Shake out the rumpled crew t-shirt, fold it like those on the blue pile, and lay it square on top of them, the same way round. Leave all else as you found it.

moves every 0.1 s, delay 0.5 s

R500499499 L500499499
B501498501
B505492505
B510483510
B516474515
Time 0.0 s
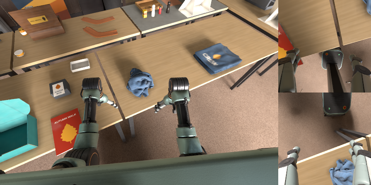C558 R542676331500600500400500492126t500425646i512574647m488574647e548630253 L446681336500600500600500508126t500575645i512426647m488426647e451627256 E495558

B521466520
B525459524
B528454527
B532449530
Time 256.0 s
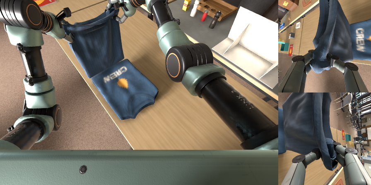C561 R468591406428560535460423549001t500494642i512511645m488512646e533569309 L426590373501573569551559437006t500511644i512487646m488488647e417610284 E500560

hold
hold
hold
hold
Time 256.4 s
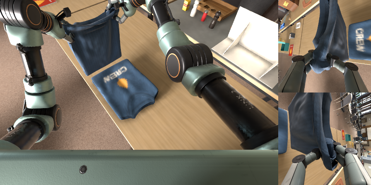C561 R468590406428559535461423549001t500494642i512511645m488512646e533569310 L426590373501573569551559437006t500511644i512487646m488488647e417610285 E500560

hold
hold
hold
hold
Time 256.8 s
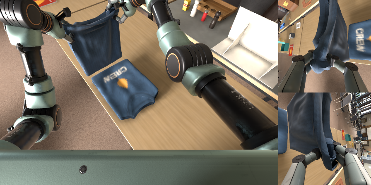C561 R468590406428559536461423549001t500494642i512511645m488512646e533569310 L426590373501573569551559437006t500511644i512487646m488488647e417610285 E500560

hold
hold
hold
hold
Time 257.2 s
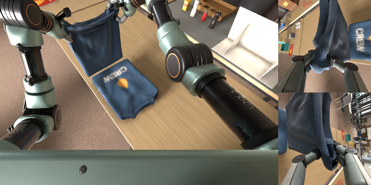C561 R468591406428559535461423549001t500494642i512511645m488512646e533569310 L426590373501573569551559437006t500511644i512487646m488488647e417610285 E500560

hold
hold
hold
hold
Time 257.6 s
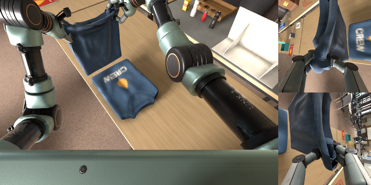C561 R468590406428559535461423549001t500494642i512511645m488512646e533569310 L426590373501573569551559437006t500511644i512487646m488488647e417610285 E500560

hold
hold
hold
hold
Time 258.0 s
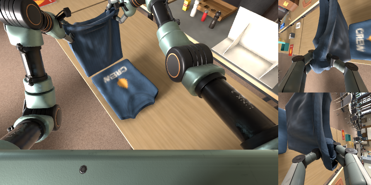C561 R468590406428559535461423549001t500494642i512511645m488512646e533569310 L426590373501573569551559437006t500511644i512487646m488488647e417610285 E500560

hold
hold
hold
hold
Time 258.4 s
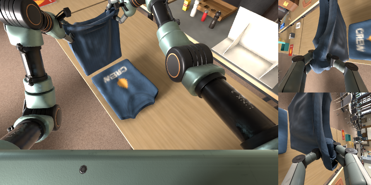C561 R468590406428559535461423549001t500494642i512511645m488512646e533569310 L426590373501573569551559437006t500511644i512487646m488488647e417610285 E500560

R504504499500501500500 L503505501499499501500
R506509501501501499500 L506512503498499501500
R507511502501502498500 L508514503497498501500
R507509502 L507513503497498501500
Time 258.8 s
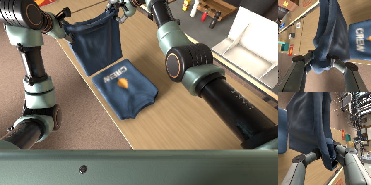C561 R468590406428559535461423549001t500494642i512511645m488512646e533569310 L426590373501573569551559437006t500511644i512487646m488488647e417610285 E500560

R506509501501502499500 L505512502497498501500
R505508501501502499500 L504510501497498501500
R503508499501502498500 L504509501497498501500
R503507498 L503508500498499501500
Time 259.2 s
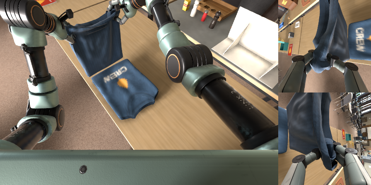C561 R468592407428560536461423550001t500494642i512511645m488512646e533570310 L427592374501573568551558437006t500511644i512487646m488488647e420612285 E500560

R504507496499501499500 L504508498
R506505494497500499500 L505507494499499500500
R509505490496499498500 L508505490
R511505486496499498500 L511505487
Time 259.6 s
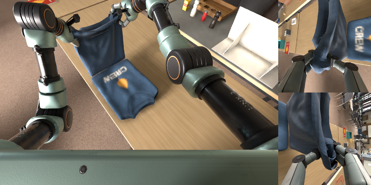C561 R471597409431561539460423550001t500494642i512511645m488512646e533571309 L429598375498576564552556435006t500511644i512487646m488488647e426613285 E500560

R513506484496499498500 L512505485499500500500
R513505484497499499500 L512505485499500499500
R512506484497498499500 L512506485
R512508484497498499500 L512508485499501499500
